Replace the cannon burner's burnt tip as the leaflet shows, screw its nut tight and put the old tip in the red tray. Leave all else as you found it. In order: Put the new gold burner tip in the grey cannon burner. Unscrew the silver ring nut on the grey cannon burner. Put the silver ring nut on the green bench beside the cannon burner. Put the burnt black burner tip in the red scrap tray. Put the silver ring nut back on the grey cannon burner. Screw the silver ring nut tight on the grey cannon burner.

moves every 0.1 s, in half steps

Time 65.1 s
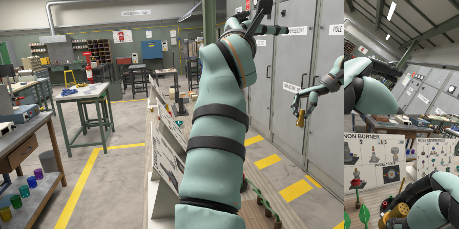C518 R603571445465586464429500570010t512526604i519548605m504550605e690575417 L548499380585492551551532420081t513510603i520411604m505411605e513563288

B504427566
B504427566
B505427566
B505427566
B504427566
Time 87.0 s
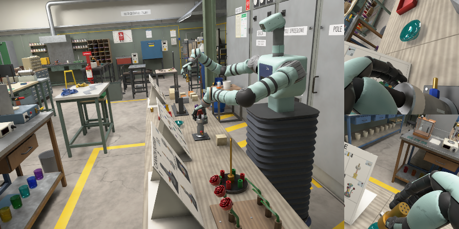C518 R523571687507586450401500487010t512527604i521548605m505550605e599575738 L536629615500600498571498429054t512495604i520428605m506428605e585577534

L501494496503608497500
L500496494503608497500
L500494497504608499500t500497500i500502500m500502500
Ri498494498m500491496 L501494499504608499500t500494500i500505500m500505500
L501496499503608497500i500505500
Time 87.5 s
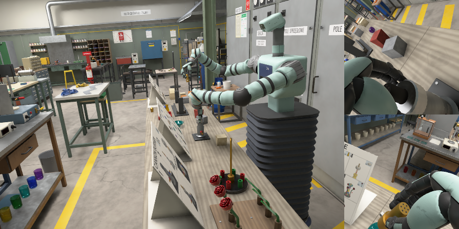C518 R523571687507586450401500487010t512527604i520548605m505550605e599575738 L535629615499600499476499403047t513491604i520431605m506431605e582578542

L503496500500598497500t500495500i500505500m500505500
L506494500500582500500t500496500i499500500m500505500
L506494497500550500500t500496500m500502500
L504494496499518499500t500497500i500502500
L504496496t501488499i500507500m500505499
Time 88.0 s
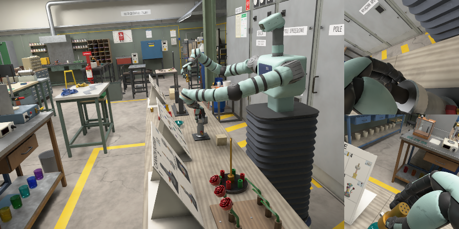C518 R523571687507586450401500487010t512527604i520548605m505550605e599575738 L535628615500600500432500426042t513488604i520432605m505434606e579576561

L506496497500498500500t501480496i500511499m500510497
L504496499500476500500t502477495i499512499m500512497
L504498499500444500500t502476494i499513498m500513496
L504498499499418501500t502478495i499512498m499512497
L504498499499402501500t503477495
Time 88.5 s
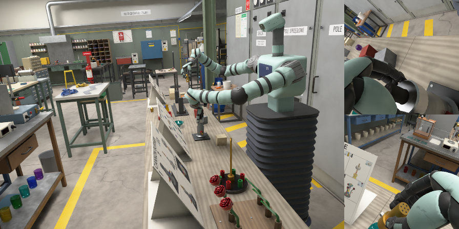C518 R523571687507586450401500487010t512527604i520548605m505550605e599575738 L535628615499600498474498403039t512487605i521435605m505436605e581578549

L504498499501392501500t503476494e521488414
L503498500501390501500t504475494i498511498
L504498501501394501500m500511497e508474460
L504498501501396501500
L503498503501396501500
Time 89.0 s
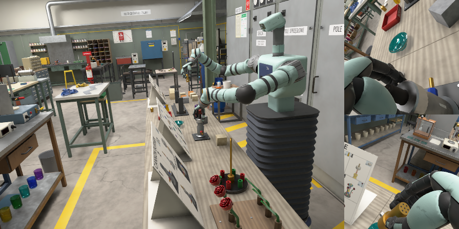C518 R523571687507586450401500487010t512527604i520548605m505550605e599575738 L536628615501600499568499427039t511487605i520435605m505436605e584573533

L501498504503392503500
L501498504501390504500
L499496504500390503500
L497496506500390503500
L497496506499392501500t507475494e480504593
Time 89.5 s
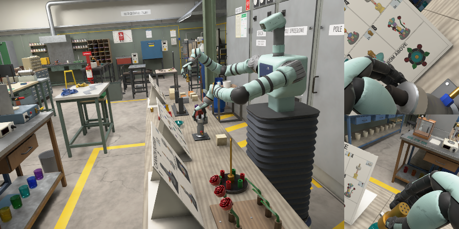C518 R523571687506586450401500487010t512527604i520548605m505550605e599575738 L536628615501600501598499522039t509487604i520436605m505436605e581577546

L496496504497402503500
L496496504497418503500
L497496503497448503500
L497496503499478501500t510474494
hold
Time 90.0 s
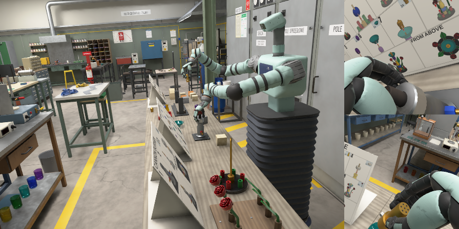C518 R523571687507586450401500487010t512527604i520548605m505550605e599575738 L535628615500600500574500567039t509488604i520436605m504436605e579575561

hold
L499496501499498501500t507483497i499506499m500507498
L501496501499500501500t501496500i500501500m500502500
L501496501500530500500t499501500i500499500m500499500
L501496501500564500500t499502500i500499500m500499500
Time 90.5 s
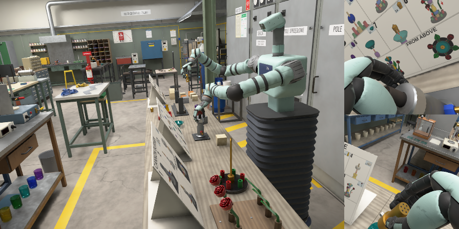C518 R523571687507586450401500487010t512527604i520548605m505550605e599575738 L535628616500600500584500555043t510489605i520435605m504434606e579576559

L504498499500588500500t499502500i500498500m500499500
L507498496500602500500t499502500i500497500m500498500e516502417
L506496494500608500500t500506500i500493500m500494500e517490418
L504496496501608499500t502504500m501494500
L503498497501608499500t503502500m501496500
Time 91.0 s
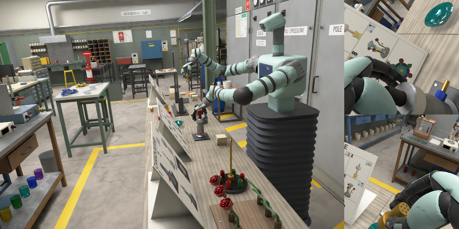C518 R523571687506586450401500487010t512527604i520548605m505550605e599575738 L536628615500600499592500461054t510494605i520428605m505428606e583576538

L506500497500610497500
L504498496500608497500
L500496494503604497500t501500500
L499494496503604497500
L501494499504606499500t501498500i500502500m500502500
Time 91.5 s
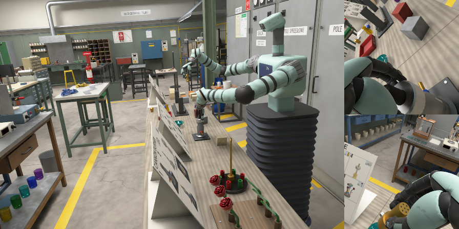C518 R523571687507586450401500487010t512527604i520548605m505550605e599575738 L536628615499600498515498401054t512494605i520428605m505428606e584573535

L503494500504610499500t501495500i500505500m500505500
L504496499503608497500
L504496499500594497500t500495500i500505500m500505500
L503494500500578500500t500496500i500505500m500505500
L504494499500548500500t500496500i500505500m500506500
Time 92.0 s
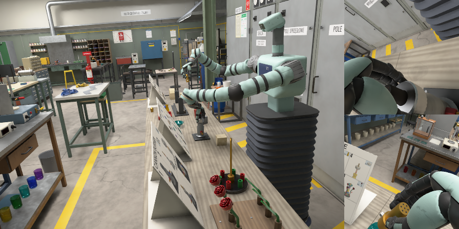C518 R523571687507586450401500487010t512527604i520548605m505550605e599575738 L536628615499600501435500424043t513489605i520434605m505434606e579575557

Lt500498500i500501500m500502499
L504496496t500488498i500504499m500504498
L504496496499496499500t500479496i500508499m500508497
L503496497499472499500t501476495i499510498m500511497
L504496499499442501500t501476494i499512498m500513497
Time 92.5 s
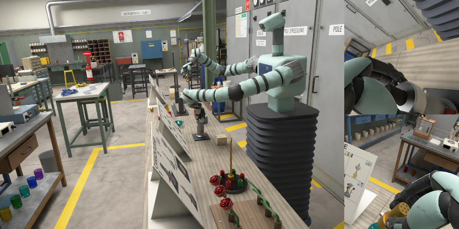C518 R523571687507586450401500487010t512527604i520548605m505550605e599575738 L536628615500600499445499417039t513487604i520435605m505434605e579575557

L506496500499418501500
L503498500501400501500e521498408
L503498500501392501500t502476494
L501498499501392501500
L501498499501394501500
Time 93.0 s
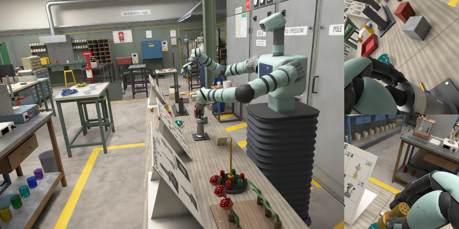C518 R523571687507586450401500487010t512527604i520548605m505550605e599575738 L536628615500600499537499407039t513487604i520436605m505435605e583572535

L503498500501400501500e504492484
L503498500501400501500e503526506
L500498500501394501500
L500498500500390503500t504477494
L499496499500390503500
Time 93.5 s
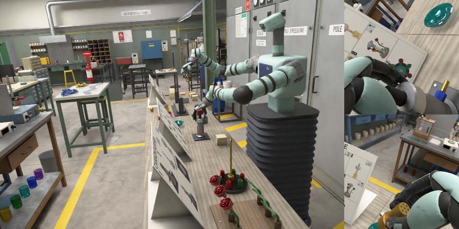C518 R523571687507586450401500487010t512527604i520548605m505550605e599575738 L536628615501600501598499480039t513487604i520436605m505435605e583574538

L499496499499390501500
L499496499497390503500
L500496500497402503500
L501496499497418503500t502478495i499510498m500511497
L501496499499446501500t501490499i499504500m500505499
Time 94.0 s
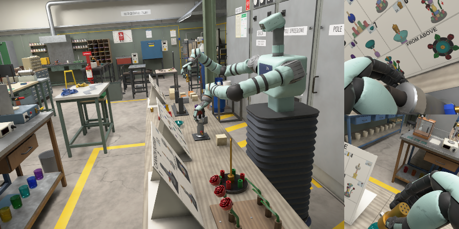C518 R523571687507586450401500487010t512527604i520548605m505550605e599575738 L535628615500600501577500564039t512487604i520436605m505435605e579576558

L501496499499476501500t501500500i500499500m500501500
L501496499497514500500t501501500i500499500m500499500
L503496500499554499500t501502500i500498500m500499500
L504498499501582499500t501502500i500498500m500498500e510508431
L504498496500600500500t500504500i500496500m500497500
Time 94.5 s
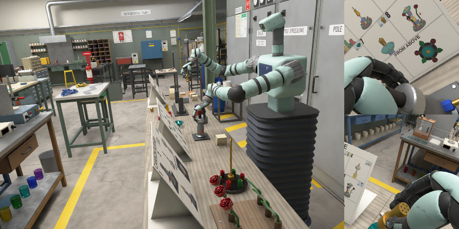C518 R523571687507586450401500487010t512527604i520548605m505550605e599575738 L535628616500600500596500528045t513490604i520434605m505432606e580576553

L506498497500608500500t500505500i500494500m500494500
L506498497501608499500m500496500
L504498496501608499500t500502500
L504498496501610499500
L504498496501608499500
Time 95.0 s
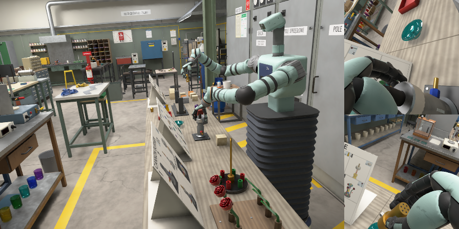C518 R523571687507586450401500487010t512527604i520548605m505550605e599575738 L537628615500600498572499431054t513494604i520428605m505428606e584574534

L501496496501604499500
L500496497503604497500t500499500
L501494499503608497500t500498500i500501500m501501500
L501494499503608497500t500494500i500505500m501505500
L503496497503608497500
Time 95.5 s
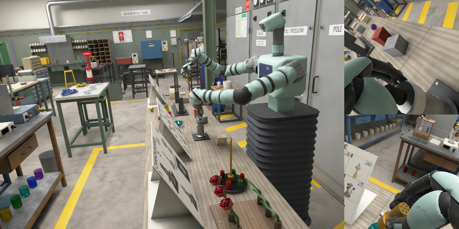C518 R523571687507586450401500487010t512527604i520548605m505550605e599575738 L536628614499600499480499402048t513491604i520431605m506431606e582576541

L504496499503600497500t500494500i500505500m500505500
L503494500501586499500t500495500i500505500m500501500
L504494499500556500500i500505500
L506496497500524500500t500496500i500502500m500503499
L506496497t500487498i499505499m499507498
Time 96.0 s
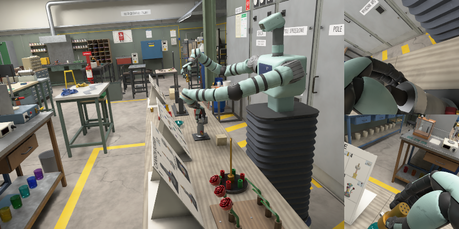C518 R523571687507586450401500487010t512527604i520548605m505550605e599575738 L536628615500600501432500426042t514488605i520434605m506433605e579575560

L504496496497500500500t500478495i499509498m499511497
L504496499497480500500t501476494i499510498m500511497
L503496500500450500500i499512498m500512497
L504496501500424500500e516506417
L504496499500404500500t501484497i499508499m500509498
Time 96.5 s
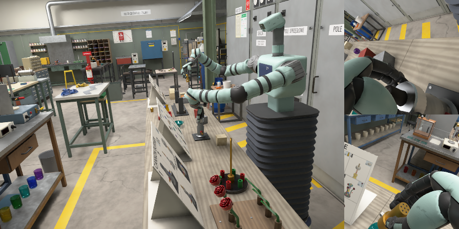C518 R523571687507586450401500487010t512527604i520548605m505550605e599575738 L536628615500600499470499404039t513487604i520436605m505435605e580576549

L504498499501394501500t501482497
L501498499500392503500t501479496i499509499m500510498
L501498499500394503500t502477495i498510499m499511498
L503498500501398501500t502476494i498511498e503476480
L503500500503400500500m500512497e503514500
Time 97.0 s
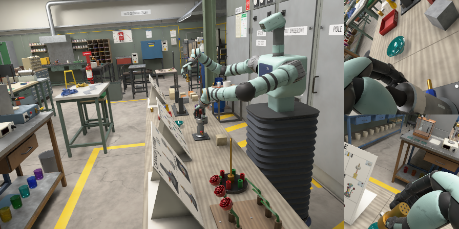C518 R523571687507586450401500487010t512527604i520548605m505550605e599575738 L536628615500600499564499423039t512486604i520435605m505434605e584570533

L500498500501396501500t503476494m500512497
L499498499500392503500
L499498499499390501500
L499496499499390501500
L499496499497392503500
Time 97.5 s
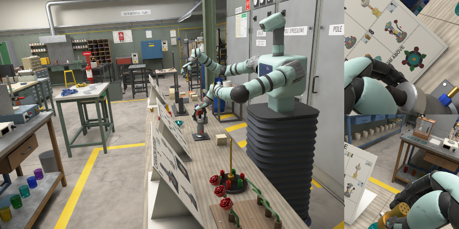C518 R523571687507586450401500487010t512527604i520548605m505550605e599575738 L536628615500600502599499516039t512486604i520436605m505434605e581575544

L499496499496400501500
L499496499497414500500
L500496497497438500500
L501496499496470501500
hold
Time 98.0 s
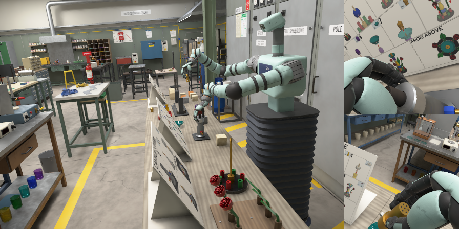C518 R523571687507586450401500487010t512527604i520548605m505550605e599575738 L535628615499600500574500567039t511486604i520436605m505434605e578574561

Lt505476494
hold
L501496499499498499500t503486498i499506499m500507498
L501496499499496499500t500499500i500501500m500501500
L501496499500510500500t499501500i500499500m500499500
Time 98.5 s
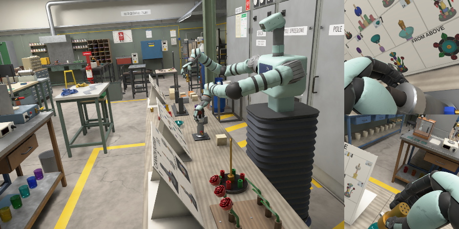C518 R523571687507586450401500487010t512527604i520548605m505550605e599575738 L535628615499600500574500567041t511488604i520435605m505434606e578574562

L504496499499544499500t500501500i500498500m500498500
L506498497499576499500t500501500i500498500m500498500
L506498497500596500500t500502500i500497500m500498500e514508421
L504498496500604500500t500507500i500494500m500494500
L504498496500608497500t501506500i500495500m501496500
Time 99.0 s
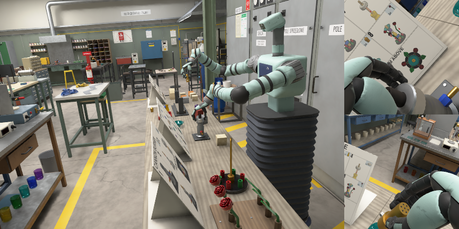C518 R523571687507586450401500487010t512527604i520548605m505550605e599575738 L536628616500600499600500493051t511492604i520430605m505428606e581576545

L504500496500610497500t501503500
L504498496501610499500
L504498496501608499500
L501496496501606499500t501500500
L499496496503604497500
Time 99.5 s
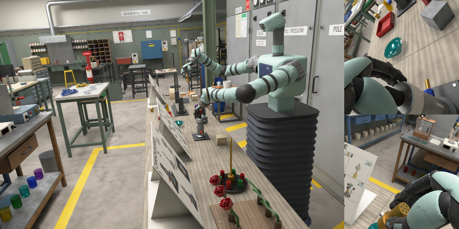C518 R523571687507586450401500487010t512527604i520548605m505550605e599575738 L536628615499600498545498411054t512494604i520428605m506427606e584572533

L500494497503604497500
Rt500515494 L501494499503608497500t500495500i500505500m500505500
L503496497503610497500
L504496499503604497500t500495500i500505500m500505500
L504494501501590499500t500495500i500505500m500505500
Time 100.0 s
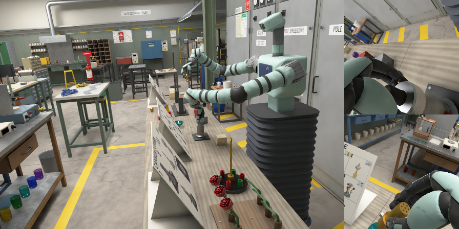C518 R523571687507586450401500487010t512527604i520548605m505550605e599575738 L536628615499600500451500413045t513489604i520433605m506432606e580576549

L504494499500566500500t500496500i500505500m500500499
L504496499499534499500t500501500i500502500m500499500
L506496497499510499500t500493499i500503500m500504499
Lt500484497i499507499m500509498
L503496497500488500500t501475495i499510498m499512497
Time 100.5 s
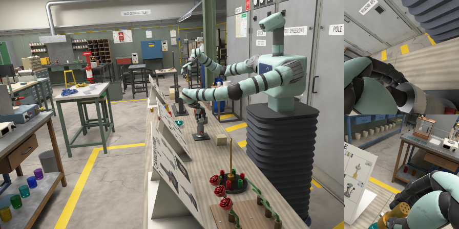C518 R523571687507586450401500487010t512527604i520548605m505550605e599575738 L536628615500600500433500426040t513488604i520436605m506434605e579575560

L503496500500460500500i499510498
L504496501499432501500t502476495i499512498m499513497
L504498499500408500500t501478495i499511498m500512497e518502408
L503498500501396501500t501477495
L501498499500392503500t502476494
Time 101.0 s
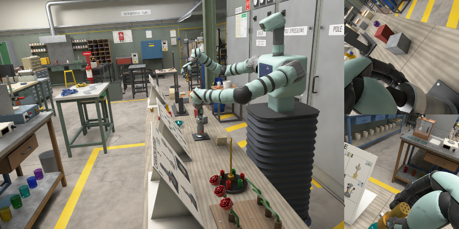C518 R523571687507586450401500487010t512527604i520548605m505550605e599575738 L536628615499600498505498400039t512487604i521437605m505435605e582575540

L501498499501394501500
L501498499501398501500
L503498500500400500500e504506493
L501498499501398501500
L500498497500392503500
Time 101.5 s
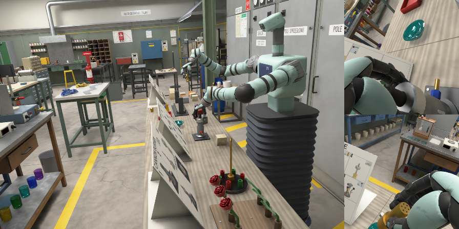C518 R523571687507586450401500487010t512527604i520548605m505550605e599575738 L536628615501600500586499449039t512486604i521436605m506434605e584572534

L500498500500390503500
L500496500500390503500
L499496499497392503500
L499496499496396501500
L500496497496408501500
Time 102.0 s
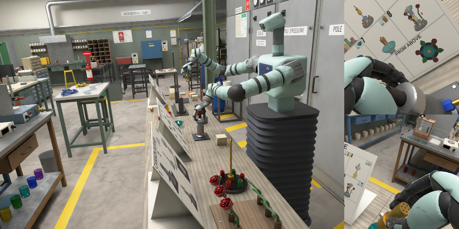C518 R523571687507586450401500487010t512527604i520548605m505550605e599575738 L536628616500600501589499546039t512486604i521436605m505434605e579575552

L500496497497428500500t503483497i498508499m500509498
L501496499497458500500t501495500i499502500m500503500
L503496497497490500500t500501500i500499500m500499500
Rt501515495m500490495 L503496497497530500500t500501500i501499500m500499500
L504498499499566499500t500501500i500498500m500498500e507510448
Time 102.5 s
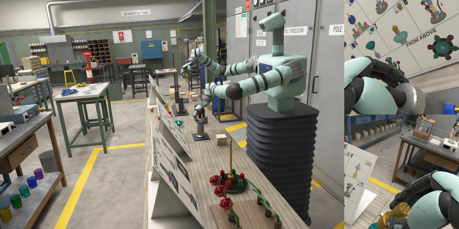C518 R523571687507586450401500487010t512527604i520548605m505550605e599575738 L535628616500600500584500554043t512489604i521434605m505432605e579574559

L506498497500590500500t500502500i500498500m500498500
L504498496500604500500t500507500i500494500m500494500
L504498496499610499500t501506500i500494500
L504498496499610499500t501504500m500497500e518488428
L503498497501608499500t501501500i499498500
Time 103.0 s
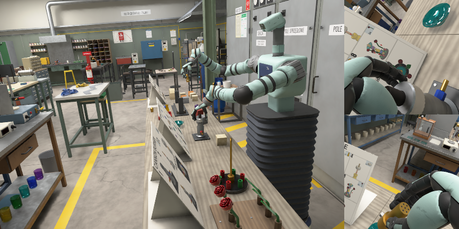C518 R523571687507586450401500487010t512527604i520548605m505550605e599575738 L536628616500600499591499459055t513494604i521428605m505427605e583575538

L503498497503608497500m500501500
L503496494503608497500t500499500
L500494494501604499500
L499496496501604499500
L501496499503608497500t500497500i500503500m500503500
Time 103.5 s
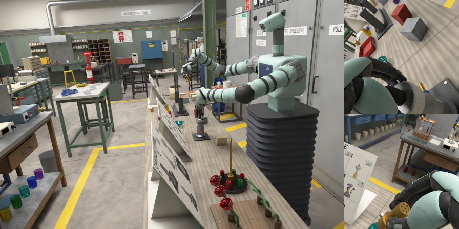C518 R523571687507586450401500487010t512527604i520548605m505550605e599575738 L536628615499600498513498401054t513494604i520428605m505428605e583573535

L503494497503610497500t500495500i500505500m500505500
L503494497501608499500t500495500i500505500m500505500
L503494500501594499500t500495500i500505500m500505500
L504496501501576499500t500496500i500505500m500505500
L504496499500544500500t500496500i500505500m500501500
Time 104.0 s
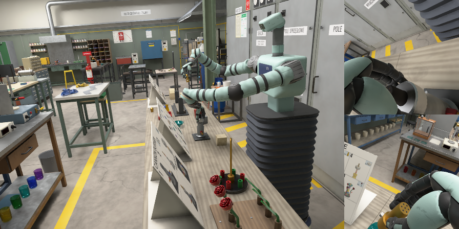C518 R523571687507586450401500487010t512527604i520548605m505550605e599575738 L536628615500600501435500424042t513489605i520435605m505434606e579575557

Lt499500500i500501500m500501500
Lt500491499i500503500m500504499
L504496496500496500500t500482497i499508499m500509498
L504496499500470500500t501476495i499511498m500512497
L504496499500440500500t502477495
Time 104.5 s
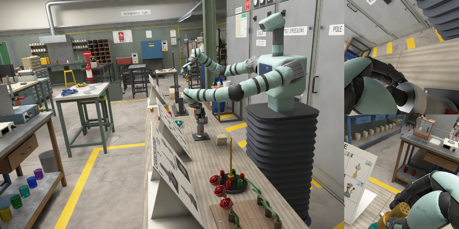C518 R523571687507586450401500487010t512527604i520548605m505550605e599575738 L536628615499600500446499416039t512487604i520436605m506435605e579575556

Rt502515495 L504496499500414500500t502475494i499512497m500513496e517504412
L504498499500398500500i499512498
L504498499499392501500t503475494
L501498499499392501500i498511498
L501498499501396501500
